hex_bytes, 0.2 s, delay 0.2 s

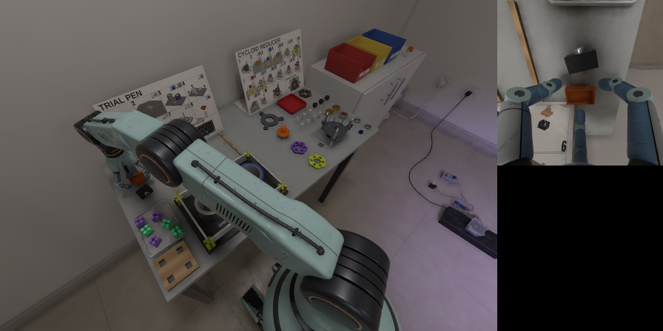R -427 650 432, 0 100 1, -99 0 -13, 64, tips 0 -40 147, 35 20 146, -34 20 146. Base. Camera 710, 0 80 60, 100 0 0

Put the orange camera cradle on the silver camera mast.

7F580D8818008008008C3800800800800800800800800800800800800
